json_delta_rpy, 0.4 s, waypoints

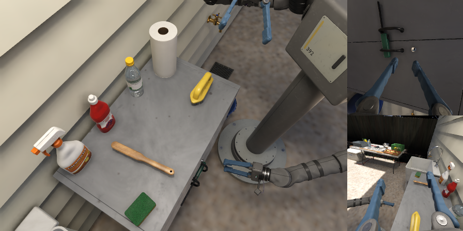R 425 -81 1301, 57 77 -29, 82 -53 23, 124. L 451 142 663, 73 -62 -28, 6 -35 94, 43. Camera 815 318 1767, -18 -43 -89, -92 38 1

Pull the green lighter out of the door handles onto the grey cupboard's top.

{"right": {"position": {"x": 0.1, "y": 0.0, "z": 0.0}}, "left": {"position": {"x": 7.1, "y": -24.8, "z": -103.3}, "rotation": {"roll": -15.3, "pitch": 5.5, "yaw": 8.9}}}
